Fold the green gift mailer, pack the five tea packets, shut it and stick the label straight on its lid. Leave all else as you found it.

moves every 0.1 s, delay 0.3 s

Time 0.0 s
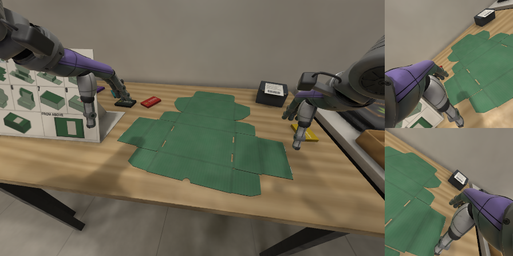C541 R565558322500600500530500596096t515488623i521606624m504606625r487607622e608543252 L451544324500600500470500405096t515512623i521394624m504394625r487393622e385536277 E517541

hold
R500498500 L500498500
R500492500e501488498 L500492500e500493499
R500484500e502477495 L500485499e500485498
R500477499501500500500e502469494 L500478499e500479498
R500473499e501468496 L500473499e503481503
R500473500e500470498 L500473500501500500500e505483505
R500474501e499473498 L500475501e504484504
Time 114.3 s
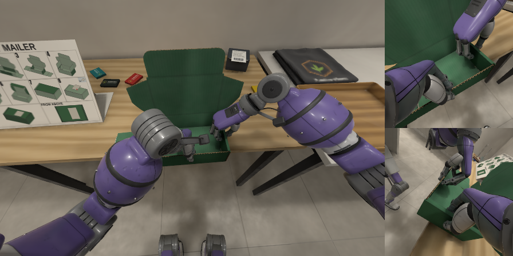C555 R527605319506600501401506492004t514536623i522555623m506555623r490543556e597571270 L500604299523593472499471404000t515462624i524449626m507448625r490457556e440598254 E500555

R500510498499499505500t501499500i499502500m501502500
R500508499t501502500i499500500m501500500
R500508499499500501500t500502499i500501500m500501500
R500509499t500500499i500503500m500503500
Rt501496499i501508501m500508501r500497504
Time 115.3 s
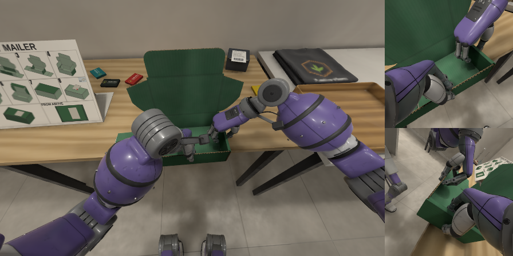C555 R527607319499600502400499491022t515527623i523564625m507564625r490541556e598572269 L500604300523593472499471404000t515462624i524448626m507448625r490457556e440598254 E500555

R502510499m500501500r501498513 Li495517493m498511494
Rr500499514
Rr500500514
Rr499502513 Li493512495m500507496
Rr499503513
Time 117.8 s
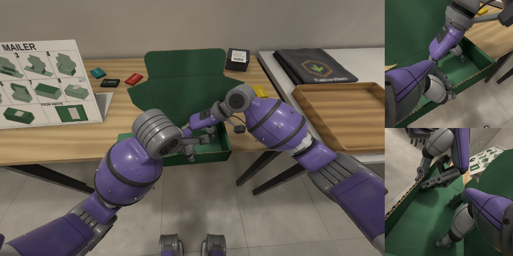C555 R507614324499600501400499505081t515498625i524595626m506593625r490541566e584578275 L500604300523593472499471404000t518462624i524449626m506449625r490457556e440598254 E500555

Lt500477490i497510496m500505497
Rt500501500m500504501 Lt500494498i497503499m500501499
Lt500501500i498500500m500499500
Rm500505501 Lt500501500i499499500m500499500
Lt500501499i499498500m500498500
Lt500501499i499497500m500497500
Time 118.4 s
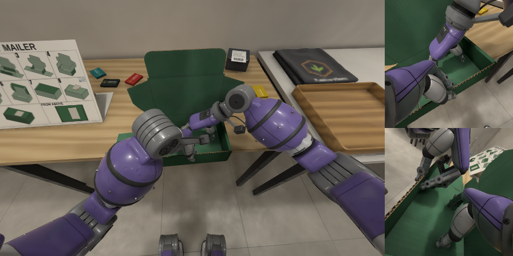C555 R507614324499600501400499505081t515498625i524595626m506594625r490541566e584578275 L500604299523593472499471404000t518463624i526448626m506448625r490457556e440598254 E500555

Rm500505501 Lt499505500i499491500m500493501r500501502
Lt498512500i500486500m500488501r500501505
Rm501506501 Lt497516500i499486500m500486500r500501505
Li499491499m500490500r500501506
Lt498502500r500501505
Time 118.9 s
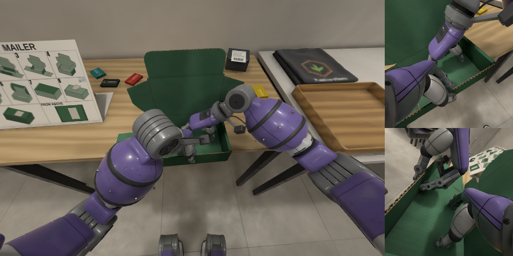C555 R507614324499600501400499505081t515498624i524595626m506594625r490541566e584578275 L500605299523593471499471404007t518467624i524444626m506445625r490457556e440598254 E500555

Lt499496500r500501504
Rt499500500m500506501 L499497501499502500500t500495500
Rm500507501 L497488501498509500500e495493516
L495479501496516500500r500500501e483483532
L492477501495519501500e476476537
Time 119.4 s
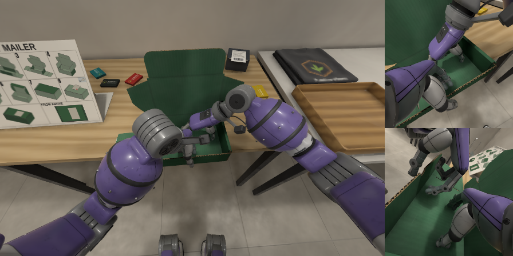C555 R507614324499600501400499505081t515499625i524595626m507594625r490541566e584578275 L500605299523593471499471404033t515479624i523431625m506431625r490459565e440598254 E500555

L488481500496519501500e474476531
L484485498500519503500e468475524
Rt499499499 L480489497504518504500e463473518
Rm500508500 L476491497505518505500e458469513
L474494496505518505500e457468507
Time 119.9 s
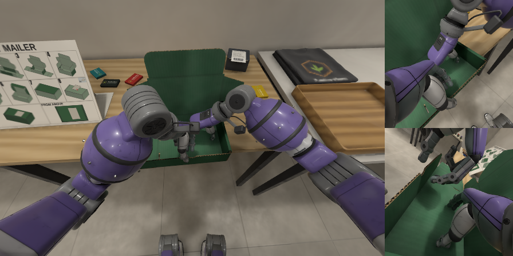C555 R507614324499600501400499505081t515499625i524595626m506594625r490541566e584578275 L496596299513592462476466409030t515476624i523431625m506431625r490460566e432590267 E500555

L473495496506518505500e457466503
Rm500507501 L473495496506518505500e459465500
Rm500507501 L474495495505518505500e464468496
L475496494504518504500e471476490
Rt499500501 L473499492500517505500
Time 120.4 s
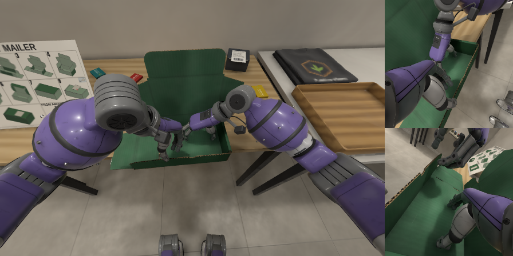C555 R507614324499600501400499505082t515498624i524595626m506596625r490541566e584578275 L484592297493595469450470418030t515476624i523431625m506431625r490460566e411574273 E500555

L472501490497517505500
L472503488494517506500
L472506486493517506500
Rt500499500i500501500m500506501 L472508485492516506500
Rt500503500i500499500m500499500 L472508485492516506500
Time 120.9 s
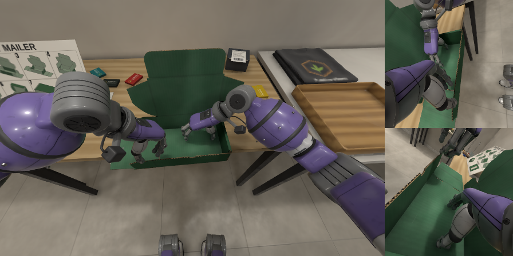C555 R507614324499600501400499505082t515498624i524595626m506596625r490541566e584578275 L469590293477595478429468437030t515476624i523431625m506431625r490460566e396562268 E500555

Rt500508501i499497500m500496500r500500497 L472507485492517506500
Rt501513501i499494501m500493500 L472507484492517506500
Rt501512501r500500497 L471507483492517507500
Rt500509500i500498500m500495500r500500497 L471507483492517507500
Rt500505500i500499499m500498500 L472506483492517507500
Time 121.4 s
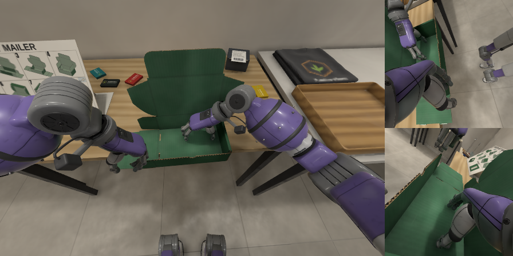C555 R507614324499600501400499505082t515498624i524594626m506596625r490541565e584578275 L454593285460588476418454465030t515476624i523431625m506431625r490460566e388555260 E500555

Rt500502500i500500499m500500501r500500497 L476505485493514505500
Rt500501501i500501500r500501498 L485503491495509503500
Rt500500501m500501500r500501499
Rt500499500m500501500r500500501
Ri500501500m500502500r500500503
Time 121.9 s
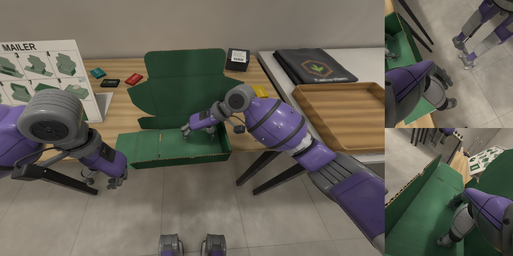C555 R507614324500600501400500505076t515502625i523592625m506593625r490541560e584578275 L438596276443580479419442499030t515476624i523431625m506431625r490460566e382549252 E500555

Rr500499503
Rt500498500
Rr500499502 L501501501
hold
hold
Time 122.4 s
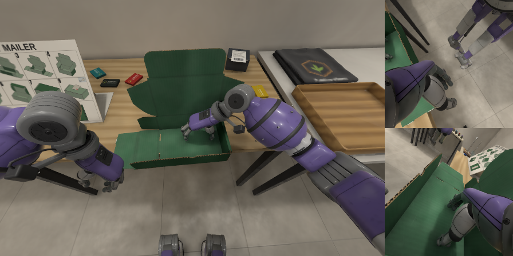C555 R507614324500600501400500505077t515502625i523594626m506593625r490541562e583578275 L438596276442579479419441500030t515476624i523431625m506431625r490460566e382549253 E500555

Rr500500501
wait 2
Lt508496501i501493501m500498501
Lt533481496i502478500m500488503r500501510
Lt549461482i503450491m500454501r498488538
Lt544445465i502441479m499434489r495443553
Lt515439455i501450473m498438480r493402526
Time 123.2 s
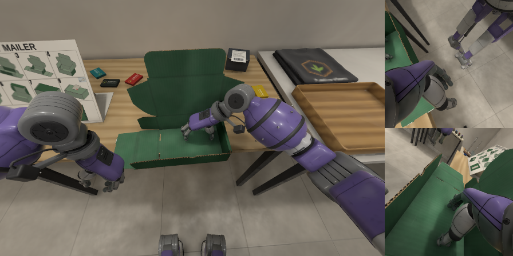C555 R507614324500600500400500505077t515502625i523594626m506593625r490540564e583578275 L438597276442579479419441500030t516476624i523430625m506431626r490460566e382550253 E500555

Lt490453464m498459476r495412499
Lt485473479i500489489
Lt492492494i500496495m500491491r500488491
Lt496498500r499492492
L499508501
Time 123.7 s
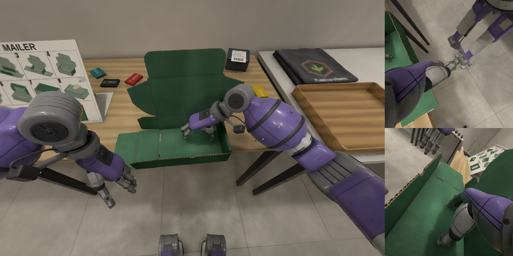C555 R507614324500600500400500505077t515502625i523594626m506593625r490540564e583578275 L438597276442579479419441500032t566406580i526360602m505356611r483374613e382550253 E500555

L498517503t498499500m500499499
Rr500500501 L494517511
L490509522t501500499
L494502535
L503499544
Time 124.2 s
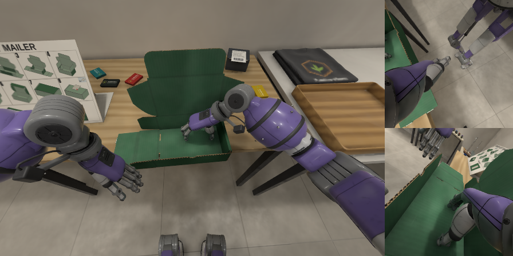C555 R507614324500600500400500505077t515502625i523594626m506593625r490540564e583578275 L438600276442579479419441500029t556396575i526357597m504347602r482356598e383550252 E500555

L514499547500504501500t499500500r500499499
L522498547501509501500t499500500e529510544
L528498544501513500500r500499498e530500545
L530500541501514500500r499499498e530495543
L534502532501515500500m500500499e530493539
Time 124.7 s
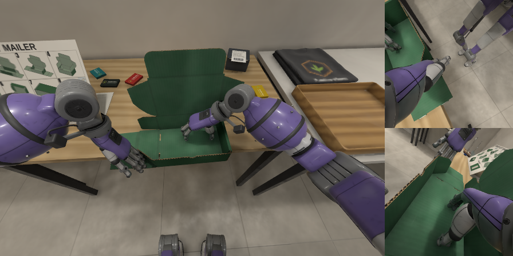C555 R507614324500600501400500505077t515501625i523594626m506593625r490540565e583578275 L437602294442579480419441502030t556396574i526357597m504346602r483355598e389556262 E500555

L536502518501515500500m499499498r499500500e527494531
L532500507500512499500r500501501e522497521
L524500499500507499500
L513500497
Li501499499m500500501
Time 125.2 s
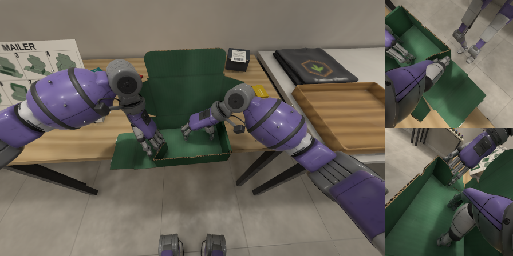C555 R507614323500600500400500505077t515501625i523594626m506593625r490540565e583578275 L453602312438579496423440522029t555396574i526358598m505347602r482354596e404554283 E500555

hold
Lt500499499
L493500502500499500500
L484501504500497500500
L473501499500492500500t502500499
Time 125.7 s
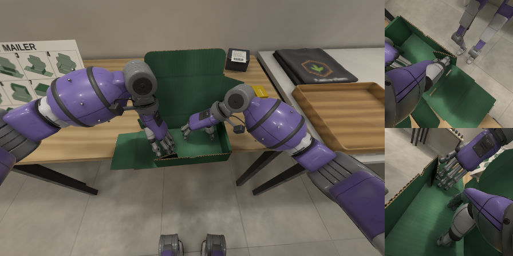C555 R507614324500600500400500505077t515501625i523594626m506593624r490540565e583578275 L460602312439579499424441526030t555396575i527356596m504346602r482355597e408555286 E500555

L466500490500487500500t501500500
L467499482500486500500
L473499478500488500500
L479500473500489500500t501501501
L482501470500489501500
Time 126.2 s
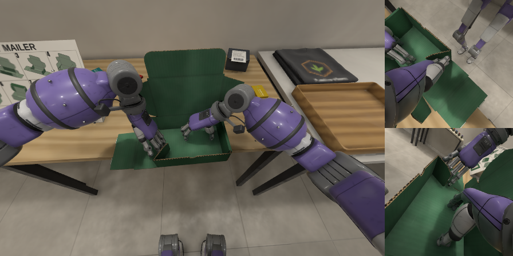C555 R507614324500600500400500505077t515501625i523594626m506593624r490540565e583578275 L448602310439579491421441516029t556396574i527356597m504347602r482355597e398553277 E500555

L488501477499492500500
L494501490t499500500
hold
hold
L485497511506499498500
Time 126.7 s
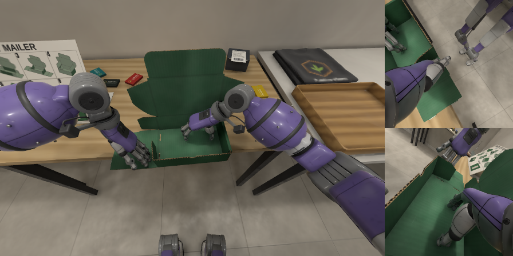C555 R507614324500600501400500505077t515501625i523594626m506593625r490540565e583578275 L439602297442579482419441502030t557397575i527356597m504347602r482355597e389550266 E500555

L470494522512499496500
L464495529513498495500
L468497533510498496500
L471499537506497497500
L476501539503497498500
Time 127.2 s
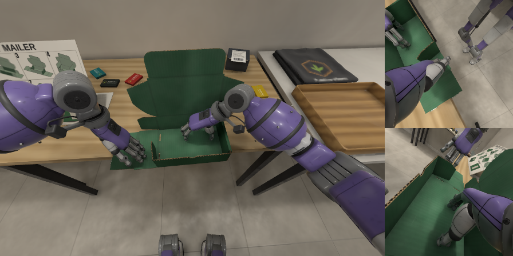C555 R507614324500600501400500505077t515501625i523594626m506593624r490540565e583578275 L431600302445583489417444495030t556396575i527356596m504347602r482355597e383545259 E500555

L482504542501497498500e510504519
L489506545501497499500
L496509546
L505511542500499500500
L522510520
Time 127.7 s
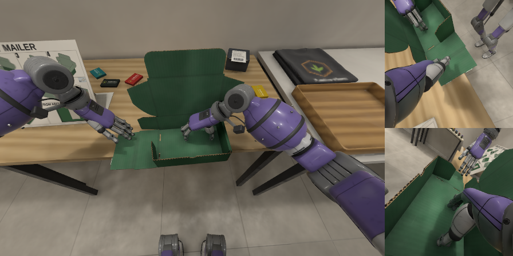C555 R507614324500600501400500505077t515501625i523594626m506593624r490540565e583578275 L418601322450586492415450486030t556396575i527356596m504347602r482355597e386546265 E500555

L537506494
L536503472
L530501463i501497497
L533499459i502492492
L538498462i501492491m500499499e496501494
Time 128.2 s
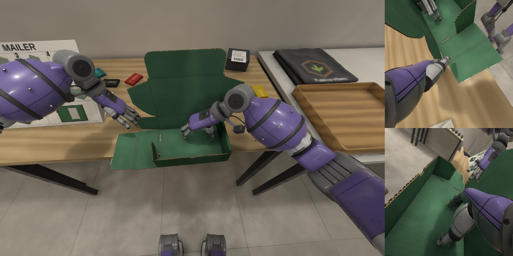C555 R507614324500600500400500505078t515500625i523594626m506592624r490540565e584578275 L425605333450586491415450484028t556396575i526361601m504347602r482355597e393550273 E500555

L539499469i500498497m502499498
L540501477m504495494
L535502491m505496494
L528503502i502501501m503498497
R501506500 L522502512i503501502
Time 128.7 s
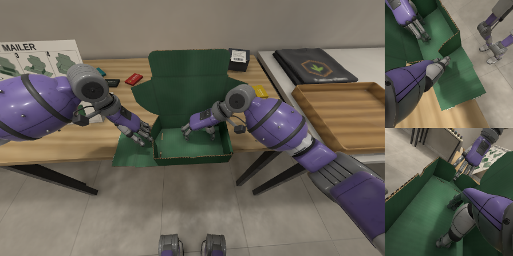C555 R507614324499600500400499505079t515498625i523591626m506593625r490540565e584578275 L444604314450586492415450484029t556396575i526356596m502348604r482355597e392552270 E500555

L518501517i501500501m500501501r500500501
L510501512500500500500t499499500m499501502
Lr499498499
L500500501
L498500499t500500499
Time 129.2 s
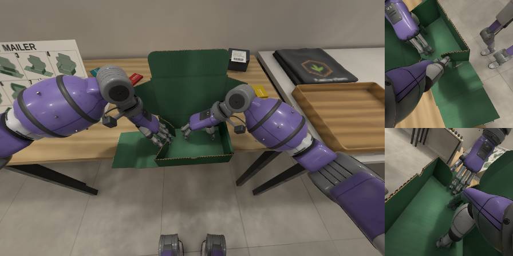C555 R507614323499600500400499505080t515498625i523593626m506594625r490540565e584578275 L456605316450586491415450485030t556397575i527356597m506346600r483357599e400556277 E500555

L490500492t501500500r499498497
L481500485t501500500
L474498487
L472497495r498497496
L473498504t501501500i503501501r499497496
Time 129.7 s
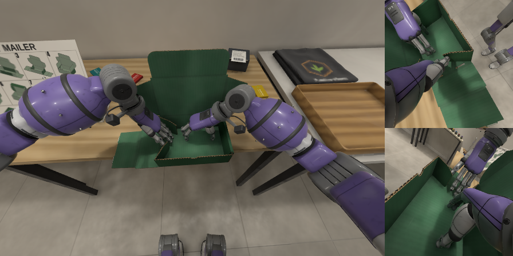C555 R507614323499600500400499505080t515498625i523593626m507594625r490540565e584578275 L456605316450586491415450485029t555396574i527356597m505346602r483356599e399556277 E500555

L474499511t501500500i504501501r500498497
L474501519t499500500i503500500
L474504523t499499500i500500499
L482504516
L493502507i499500500r500497497
